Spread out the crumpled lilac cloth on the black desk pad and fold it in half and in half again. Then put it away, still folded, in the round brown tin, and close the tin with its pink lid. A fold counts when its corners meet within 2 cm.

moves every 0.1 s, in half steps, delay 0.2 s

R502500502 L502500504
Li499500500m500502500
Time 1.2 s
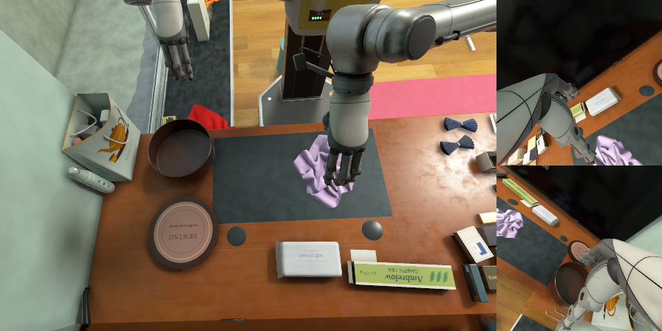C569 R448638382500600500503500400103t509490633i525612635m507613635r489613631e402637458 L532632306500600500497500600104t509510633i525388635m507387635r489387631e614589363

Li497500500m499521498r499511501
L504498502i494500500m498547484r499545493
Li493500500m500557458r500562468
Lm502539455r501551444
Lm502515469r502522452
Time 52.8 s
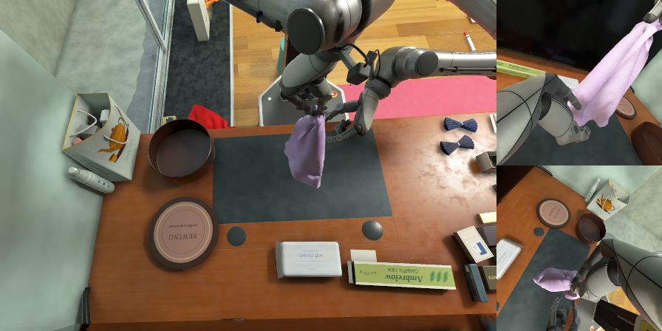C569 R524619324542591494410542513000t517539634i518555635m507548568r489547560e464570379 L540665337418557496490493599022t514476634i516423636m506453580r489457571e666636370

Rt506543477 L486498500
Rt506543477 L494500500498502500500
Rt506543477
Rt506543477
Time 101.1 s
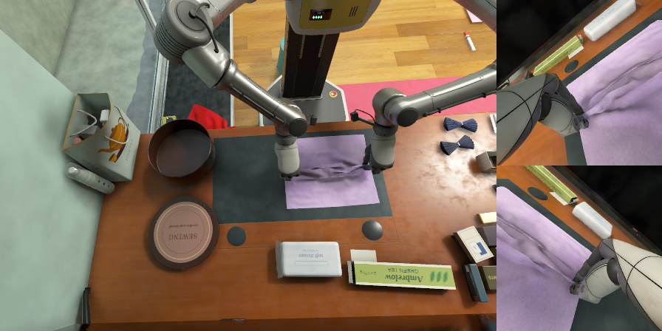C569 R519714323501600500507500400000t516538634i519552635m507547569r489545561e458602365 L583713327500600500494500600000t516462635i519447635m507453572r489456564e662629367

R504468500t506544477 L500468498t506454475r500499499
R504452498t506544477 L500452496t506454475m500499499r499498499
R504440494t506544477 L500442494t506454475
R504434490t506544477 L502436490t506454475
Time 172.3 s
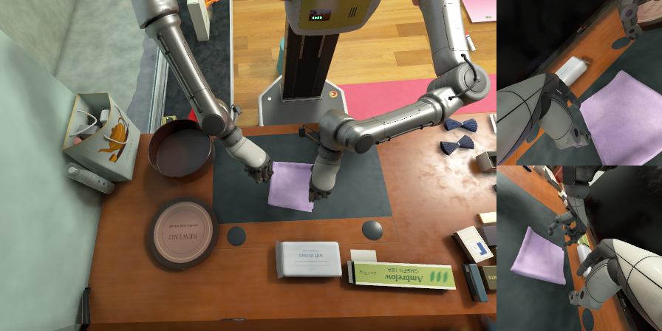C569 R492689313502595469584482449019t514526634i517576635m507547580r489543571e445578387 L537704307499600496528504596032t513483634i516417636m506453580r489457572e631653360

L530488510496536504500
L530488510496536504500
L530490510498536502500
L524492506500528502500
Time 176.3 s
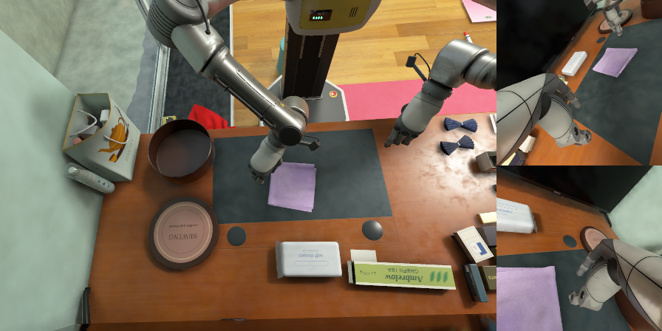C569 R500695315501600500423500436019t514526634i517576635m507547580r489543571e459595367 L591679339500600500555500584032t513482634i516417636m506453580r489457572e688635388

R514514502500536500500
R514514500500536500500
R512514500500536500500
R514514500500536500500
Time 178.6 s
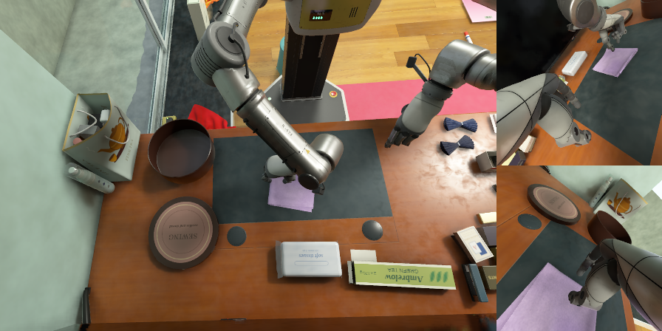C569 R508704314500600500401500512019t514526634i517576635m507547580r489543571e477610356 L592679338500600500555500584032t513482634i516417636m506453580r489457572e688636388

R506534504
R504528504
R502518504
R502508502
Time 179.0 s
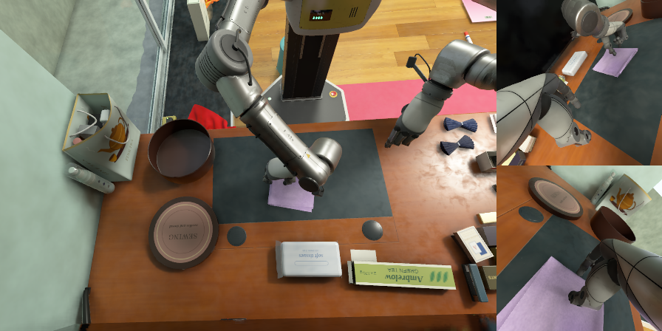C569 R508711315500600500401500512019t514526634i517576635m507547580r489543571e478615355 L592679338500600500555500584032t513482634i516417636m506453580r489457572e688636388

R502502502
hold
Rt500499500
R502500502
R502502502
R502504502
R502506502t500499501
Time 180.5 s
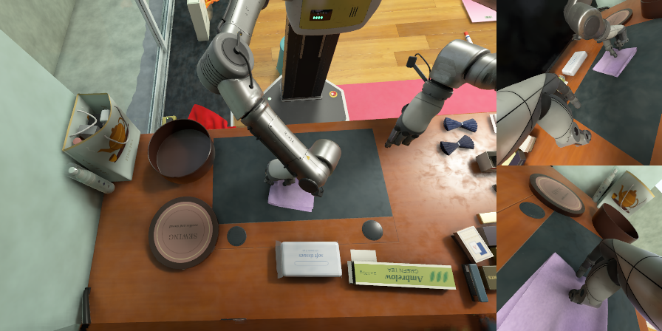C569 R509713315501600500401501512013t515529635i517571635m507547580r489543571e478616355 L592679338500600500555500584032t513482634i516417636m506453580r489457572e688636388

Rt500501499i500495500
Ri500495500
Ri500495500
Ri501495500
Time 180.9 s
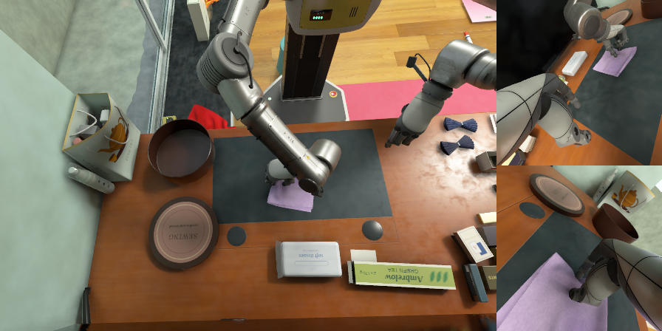C569 R509713315501600500401501512010t515530634i517566636m507547580r489543571e478616355 L592679338500600500555500584032t513482634i516417636m506453580r489457572e688636388

Rt500500501i501495500
R500506502i501494500 L502500502
Ri500494500
Ri500494499
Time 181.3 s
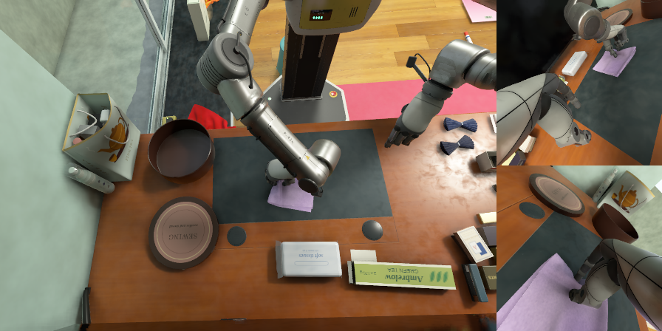C569 R509713315501600500401501512008t515529634i518561636m507547580r489543571e478616355 L591679338500600500555500584032t513482634i516417636m506453580r489457572e688636388

Ri501494498
Rt501510498i501492498
Rt503527492i504478490m500500497r500500497
R500506502t505540483i507466480
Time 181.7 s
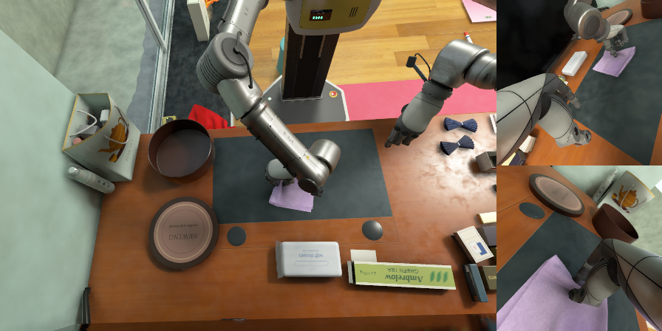C569 R508713315501600500401501512004t515530635i518554635m507547580r489543571e478616355 L591679339500600500555500584032t513482634i516417636m506453580r489457572e688636388

Rt506543479i509463475m500500496r500500497
Rt505543479i508463475m500500497r500500497
Rt505543479m500500497r500500497
Rt506543479i509462475m500500497r500500497
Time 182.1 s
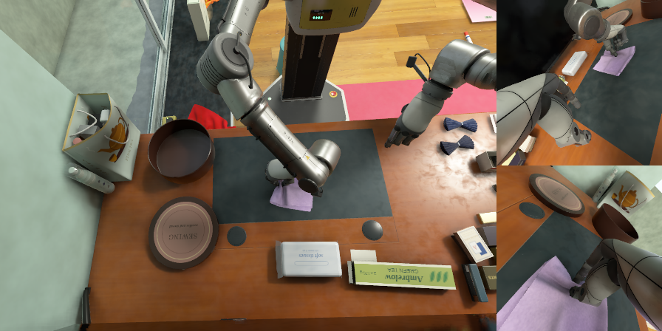C569 R508713315501600500401501512000t516533634i519551634m507547576r489543568e478616355 L591679339500600500555500584032t513482634i516417636m506453580r489457572e688636388

Rt506544479i509462474m500500497r500501497
Rt506544479m500500497r500501497
Rt506545478i509461473m500500497r500501497
R498502504t506545478m500500497
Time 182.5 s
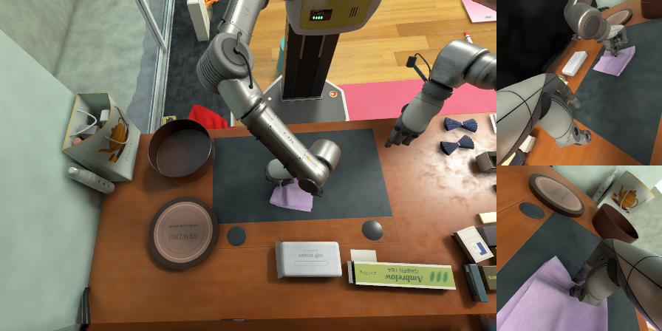C569 R508713315501600500401501512000t516534634i519551634m507547572r489544564e478616355 L592679339500600500555500584032t513482634i516417636m506453580r489457572e688636388

R494500508t506545478m500501498r500501498
R484494514t506545478
R476486520t506545478m500501499r500502499
R466482528t506545478
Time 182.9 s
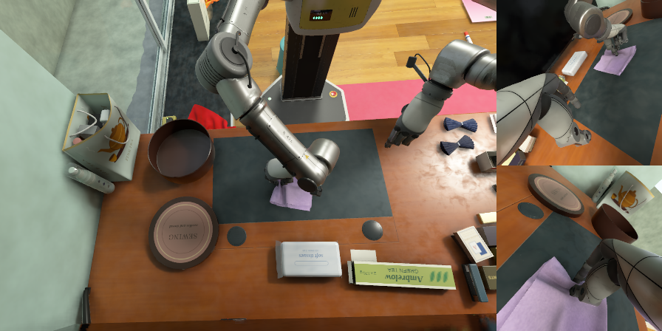C569 R507713316501600500401501512000t516534634i519551634m507548569r489545561e478616355 L591679338500600500555500584032t513482634i516417636m506453580r489457572e688636388

R458482534t506545478
R452484540t506545477i509460472
R448486542t506545477
R446484542t506545477
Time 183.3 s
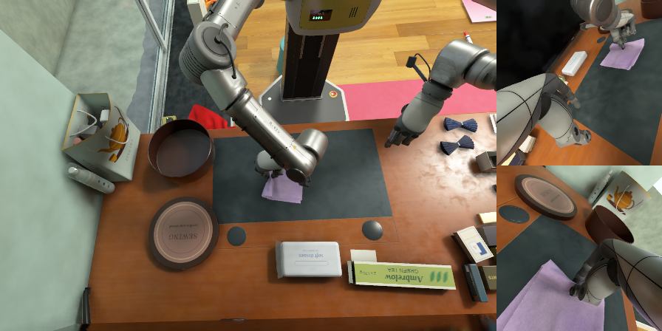C569 R499709322500600499401501512000t516534634i519552634m507548568r489547560e469612358 L591679338500600500555500584032t513482634i516417636m506453580r489457572e688636388

R446480540t506545477
R446474536t506545477
R446470532t506545477
R446468528t506545477
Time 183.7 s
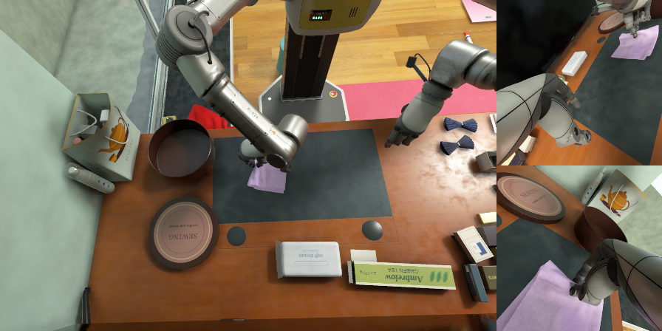C569 R487705330501600499401501512000t516534634i519552634m507548568r489547560e457606365 L591679338500600500555500584032t513482634i516417636m506453580r489457572e688636388

R446466526t506545477
R448466522502502504500t506545477e462474536
R450468520502502506500t506545477
R454470514502502508500t506545477
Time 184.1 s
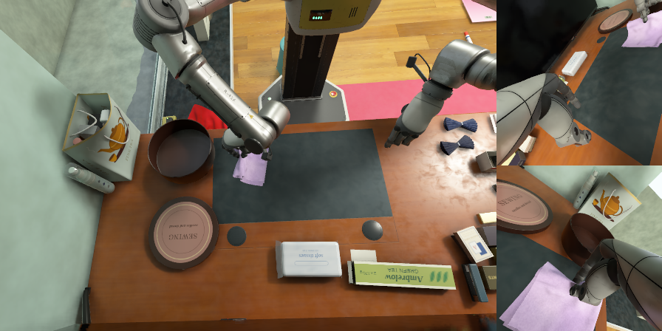C569 R473697337500600500401500513000t516534634i519552634m507548568r489547560e444599376 L591679338500600500555500584032t513482634i516417636m506453580r489457572e689636388

R458476512502502510500t506545477
R470482508500502508500t506545477
R482488506t506545477
R490492504500500504500t506545477
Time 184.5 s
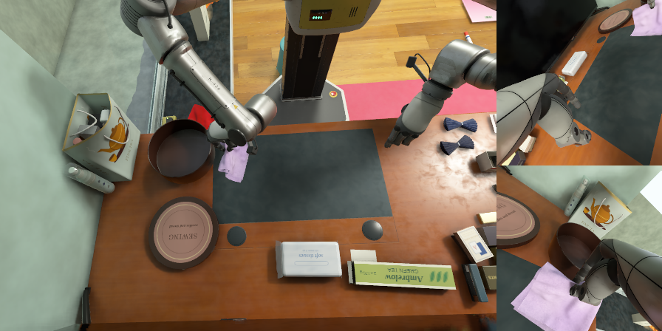C569 R464692339495600500401495514000t516534634i519552634m507548568r489547560e439596381 L591679338500600500555500584032t513482634i516417636m506453580r489457572e689636388

Rt506545477
Rt506545477
Rt506545477
Rt506545477
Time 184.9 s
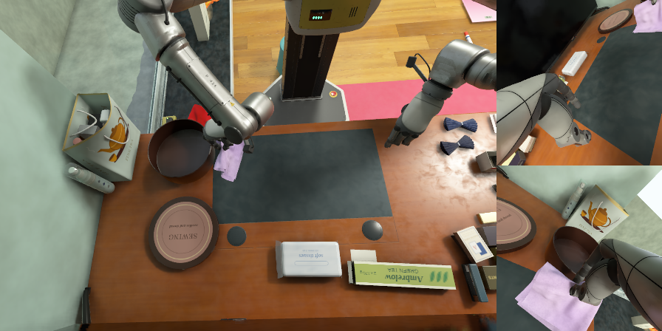C569 R462691339493600501401493514000t516534634i519552634m507548568r489547560e439595382 L591679338500600500555500584032t513482634i516417636m506453580r489457572e689636388

Rt506545477
Rt506545477
Rt506545477
R502500502500502500500t506545477
R502500502500504500500t506545477i509460472
R502498500500506500500t506545477
R500498498500508500500t506545477
R500500496500512500500t506545477
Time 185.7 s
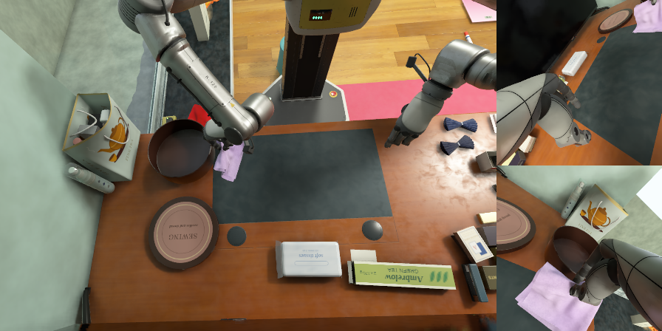C569 R462691339493600501401493515000t516534634i519552634m507548568r489547560e439595381 L591679338500600500555500584032t513482634i516417636m506453580r489457572e689636388

R500500494500516500500t506545477
R498500492500518500500t506545477
R498498492500518500500t506545477
R500498494500518500500t506545478
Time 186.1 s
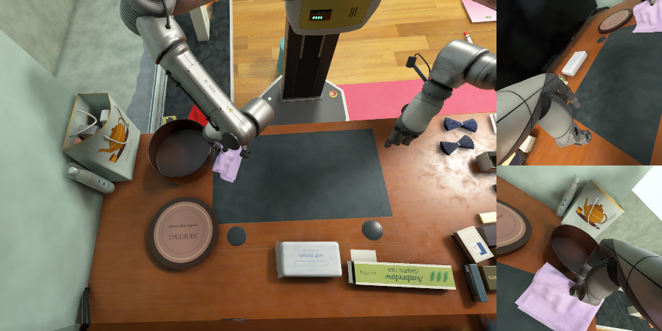C569 R462691338493600501403493524000t516534634i519552635m507548568r489547560e440596380 L591679338500600500555500584032t513482634i516417636m506453580r489457572e689636388

R500498494500516500500t506545478
R500500496500514500500t506545478
R500500498500510500500t506545477
R502500500500506500500t506545477
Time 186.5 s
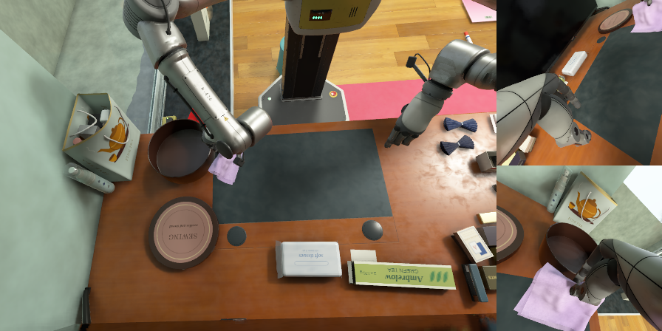C569 R461691336494600503407493537000t516535634i519552635m507548568r489547560e441598378 L591679338500600500555500584032t513482634i516417636m506453580r489457572e689636388

R502498500t506545477
Rt506545477
Rt506545477
Rt506545477
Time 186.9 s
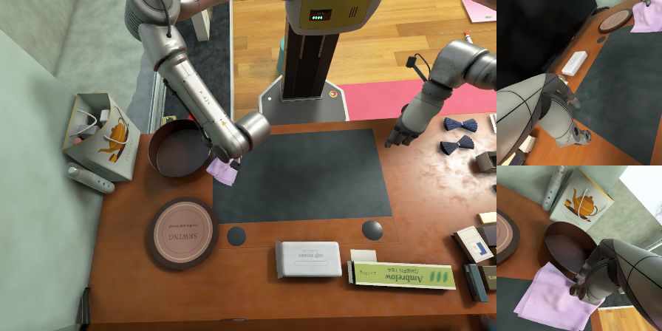C569 R461691336494600503409493541000t516535634i519552635m507548568r489547560e441599378 L591679338500600500555500584032t513482634i516417636m506453580r489457572e689636388

Rt506545477
Rt506545477
Rt506545477
R496498504t506545477
R490498506t506545477
R476498510t506545477
R462498514t506545477
R452498518t506545477e472494528
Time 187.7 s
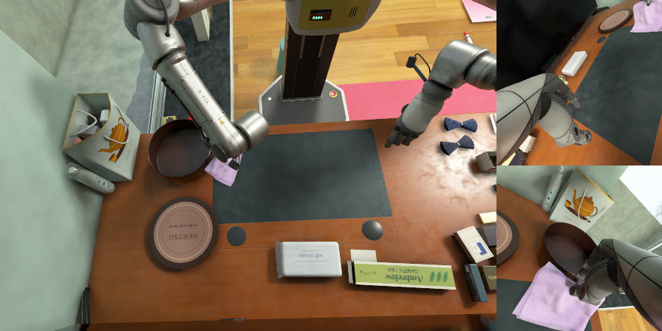C569 R460691336494600503409493541000t516535634i519552635m507548568r489547560e440599379 L591679338500600500555500584032t513482634i516417636m506453580r489457572e689636388

R446498518t506545477
R444500518t506545477
R444506518t506545477
R446512518t506545477
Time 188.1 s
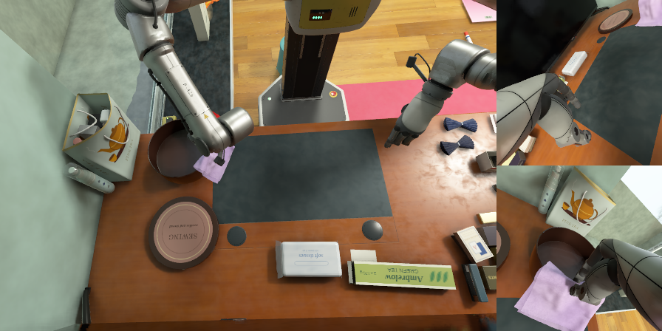C569 R449691339494600503409493541000t516535634i519552635m507548568r489547560e434597385 L591679338500600500555500584032t513482634i516417636m506453580r489457572e689635388

R450518518t506545477
R452522518500500502500t506545477
R454522516t506545477
R456524514500500504500t506545477
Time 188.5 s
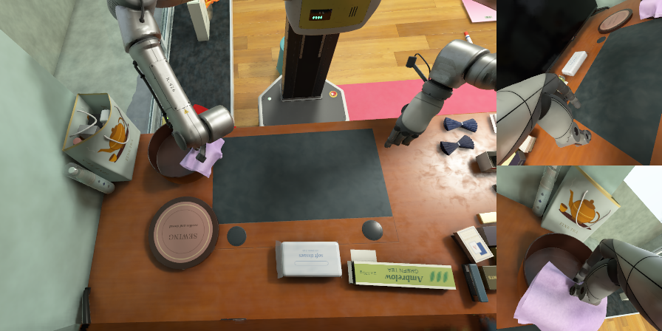C569 R437694343494600503409493541000t516535634i519552635m507548568r489547560e428598392 L591679338500600500555500584032t513482634i516417636m506453580r489457572e689635388

R460528514502500506500t506545477
R464530514504498510500t506545477
R468530512504498510500t506545477
R470528510502498508500t506544477
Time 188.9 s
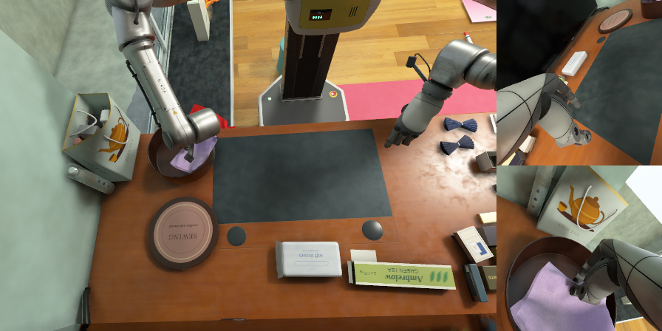C569 R427699346492600504409491541000t516535634i519552635m507548568r489547560e425601395 L591679338500600500555500584032t513482634i516417636m506453580r489457572e689635388

R470528512502498508500t506544477
R472524512t506544477
R476518510t506544478e500510496
R482512506500500502500t506544478
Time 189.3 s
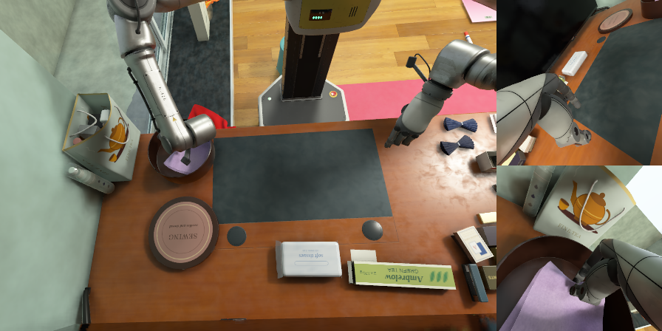C569 R419706348486599507409484539000t516535634i519552635m507548568r489547560e424605393 L591679338500600500555500584032t513482634i516417636m506453580r489457572e689635388

R490506506t506544478
R496504504t506544478
Rt506544478
Rt506544478
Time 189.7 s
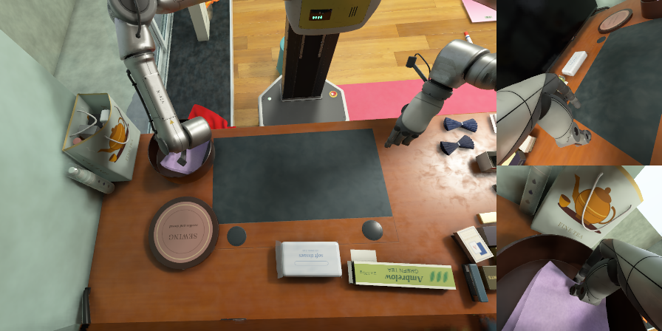C569 R415710349484598508410483539000t516535634i519552635m507548568r489547560e424606393 L591679338500600500555500584032t513482634i516417636m506453580r489457572e689635388

Rt506544478
Rt506544478
Rt506544478
R500500502500500502500t506544478
R498500502502498504500t506544478
R496500502502498508500t505542479i508462474e500516494
R492500502504496512500t503528489i504479488m500499504r500498504
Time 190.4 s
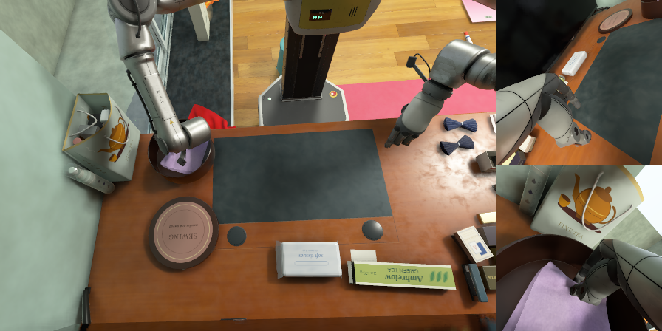C569 R414710349484598507410482539000t516535634i519552635m507548568r489547560e424606393 L591679338500600500555500584032t513482634i516417636m506453580r489457572e689635388

R490502502504496512500t500507498i499505499m500499509r500499507
R494500500504498508500t499495500i497517500m500501509r500498509
R496496502502498506500t499493500i498517500m500500507r500498507
R498496504t498491501i498515500m500500502
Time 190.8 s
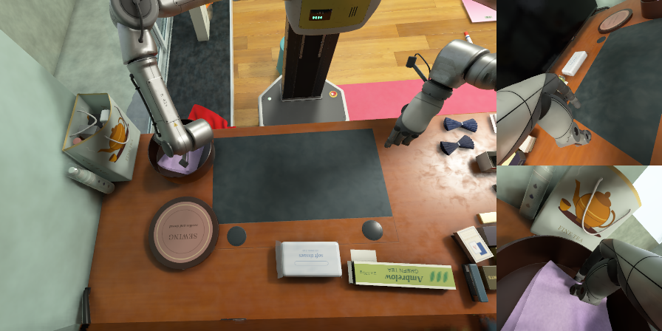C569 R412710349477597510410475536000t516536634i518556635m507547572r489545564e425608391 L591679338500600500555500584032t513482634i516417636m506453580r489457572e689635388

R500494504i499505500m500499502
R502490502t499496500i500499500
R504482500t500498500
R508470500t500502500
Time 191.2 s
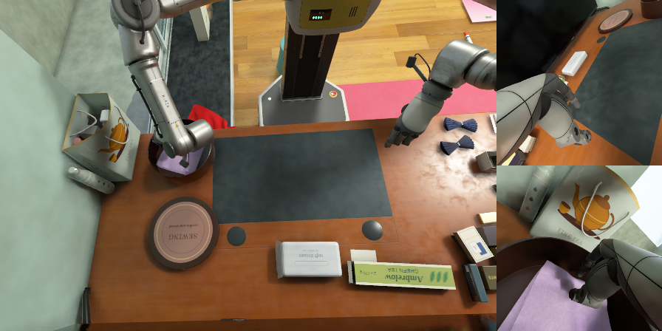C569 R411710350474596510410472535015t515529634i516574635m507547579r489543571e425608391 L591679338500600500555500584032t513482634i516417636m506453580r489457572e689635388

R514462500500500498500
R524456498500496496500
R534452498498492494500t500501500
R542450498496490490500
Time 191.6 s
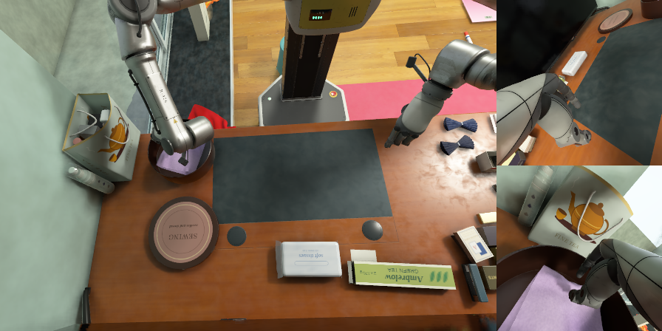C569 R413704349475596510410473535014t515529634i516571635m507547580r489543571e425604393 L591679338500600500555500584032t513482634i516417636m506453580r489457572e689635388

R548454500496486486500
R548458502496482484500
R544464504496480482500
R538470510498476478500
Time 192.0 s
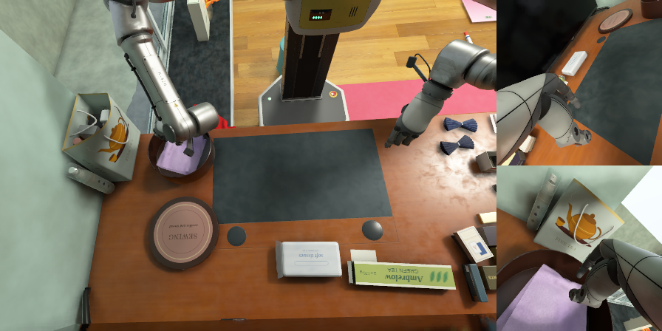C569 R423693348483598505405482526013t515530634i516571635m507547580r489543571e422597401 L591679338500600500555500584032t513482634i516417636m506453580r489457572e689636388

R534476514498474478500
R530480516498474478500
R524484514498478482500
R518488512498484486500
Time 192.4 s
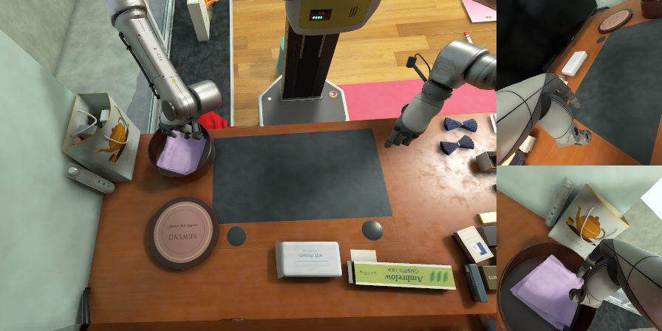C569 R431687350498600501400498508013t515530634i516571635m507547580r489543571e417595412 L591679338500600500555500584032t513482634i516417636m506453580r489457572e689636388

R512492508500490490500
R506496504500496496500
hold
hold
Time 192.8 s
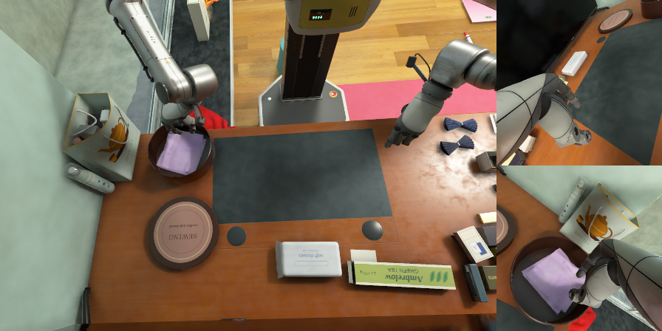C569 R435684351507600501400507497013t515530634i516571635m507547580r489543571e415595417 L591679338500600500555500584032t513482634i516417636m506453580r489457572e689636388

hold
R498506500500494500500t500497500i500504501
R494514498500486502500t499493500i500507501
R488524496498478504500i500506500
R484532492498472504500e496506506
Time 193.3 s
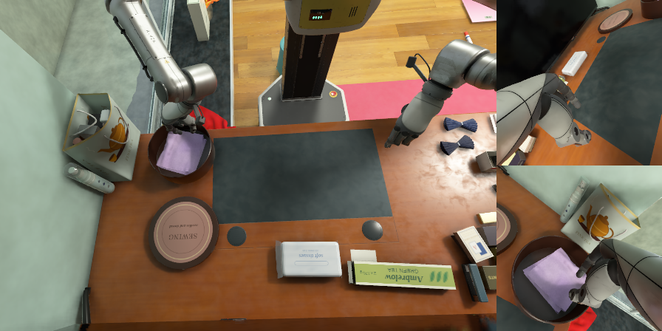C569 R435685351507600501400507495014t515529634i516572635m507547580r489543571e415596417 L591679338500600500555500584032t513482634i516417636m506453580r489457572e689636388

R480536492498466504500e496506508
R480538490498464504500
R478538490496466506500
R478538490496466506500
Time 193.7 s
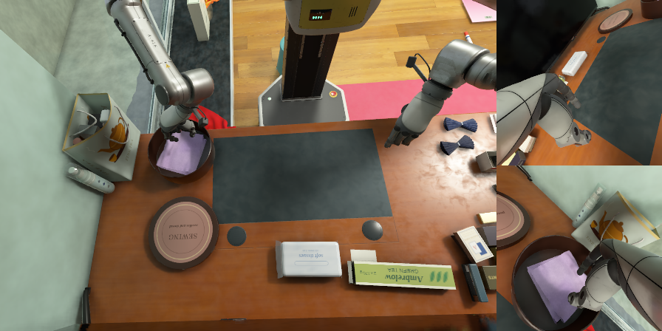C569 R431692349504600501403504475023t514523634i516578635m507547580r489543571e414597419 L591679338500600500555500584032t513482634i516417636m506453580r489457572e689636388

R480538492496466504500
R482538492496468504500
R486538496498472504500
R492538498498478502500
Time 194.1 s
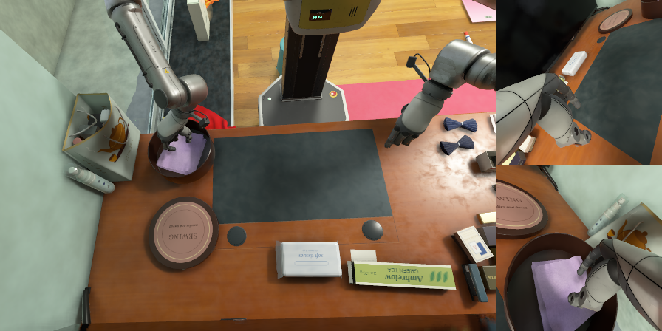C569 R426701347500600501413501451023t514523634i516578635m507547580r489543571e413599420 L591679338500600500555500584032t513482634i516417636m506453580r489457572e689636388

R498534498498484500500e496518496
R502528498498488500500
R504518496
R508508492498498500500
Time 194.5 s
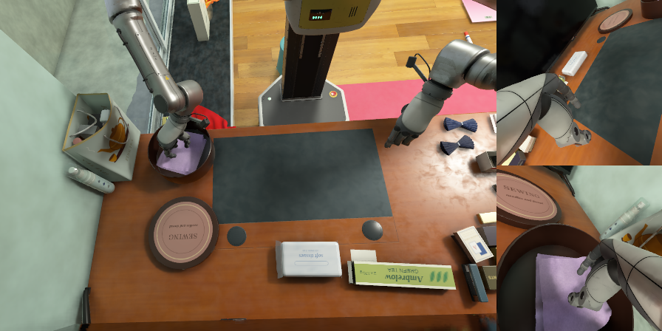C569 R423710345499600500424499435023t514523634i516578635m507547580r489543571e412603420 L591679338500600500555500584032t513482634i516417636m506453580r489457572e689636388

R512502488
R512502488
R510500488
R510494490
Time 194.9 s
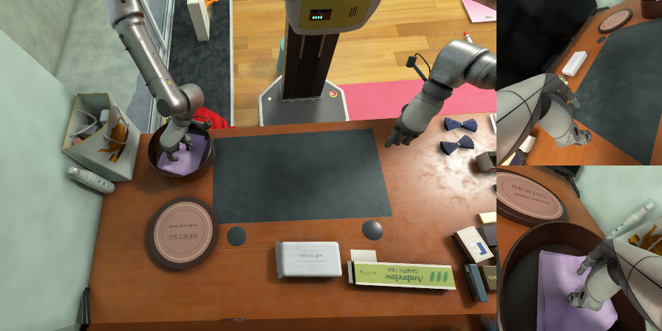C569 R425712343499600499425499434023t514523634i516578635m507547580r489543571e412603417 L592679339500600500555500584032t513482634i516417636m506453580r489457572e689636388

R510484494
R510470498500498500500t501502499i500499500
R514462504498490498500t500506499i500497500
R520460510498482496500t501512498i501490498m500500498r500501498
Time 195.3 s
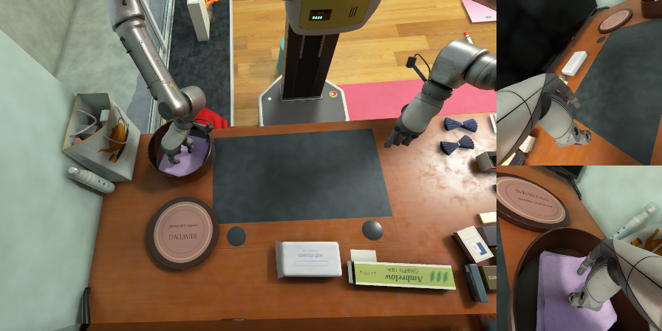C569 R426710341499600499425499434023t514523634i516578635m507547580r489543571e413603416 L591679338500600500555499584032t513482634i516417636m506453580r489457572e689636388

R528458514496474494500t500499500i499500500m499500500r499500500
R534460516496470492500t499496501i499502501r500500501
R534462516496468492500
R532464516496468492500m500500501
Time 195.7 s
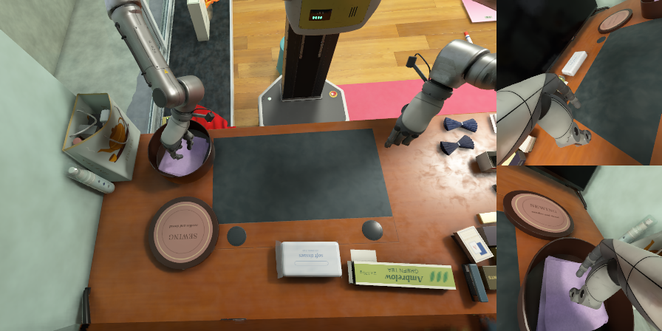C569 R431702342502600498434499425013t515531633i517572634m507547579r489544570e411601425 L591679338500600500555500584032t513482634i516417636m506453580r489457572e689636388

R526472512496474492500
R518480508498484494500
R510490504498492496500
hold
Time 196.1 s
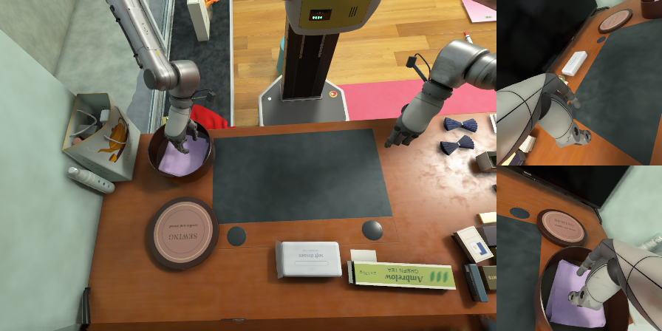C569 R437694345508600496452500412020t514525634i516576636m506547580r489544572e409601436 L591679339500600500555500584032t513482634i516417636m506453580r489457572e689636388

R502500504
hold
hold
hold
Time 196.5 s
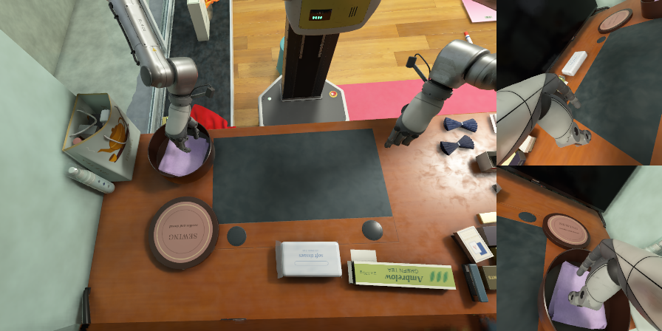C569 R438693345510599495456500410020t514525634i516576636m506547580r489544572e408601438 L591679338500600500555500584032t513482634i516417636m506453580r489457572e689636388

R506502502500496500500
R512506502500490498500
R518512502500482494500
R522516502498474492500
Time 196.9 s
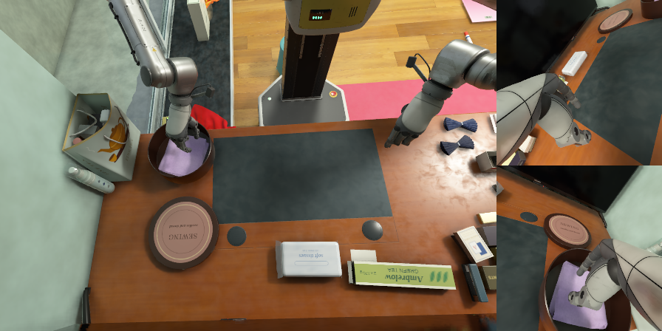C569 R439693345510599495458500409020t514525634i516576636m506547580r489544572e408601438 L591679338500600500555500584032t513482634i516417636m506453580r489457572e689636388

R526518502496470490500
R528518502496470490500
R530514500496474492500
R530510500498482494500
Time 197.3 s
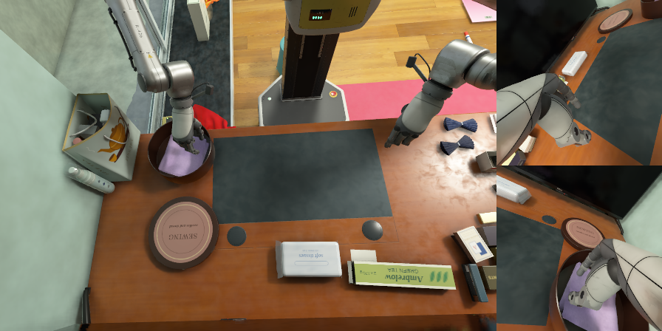C569 R444697345517599497476501403020t514525634i516576636m506547580r489544572e408602438 L591679338500600500555500584032t513482634i516417636m506453580r489457572e689636388

R534506502498488496500
R536502504
R538500504
R536500504
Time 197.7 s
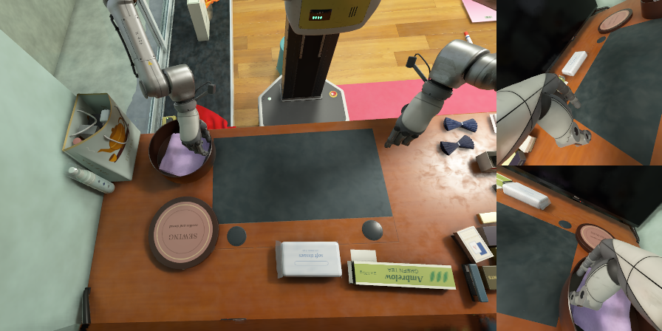C569 R451699345520598498489500401020t514525634i516576636m506547580r489544572e408603434 L591679338500600500555500584032t513482634i516417636m506453580r489457572e689636388

R536500504
R532500504e506494478
R524500504
R516498502
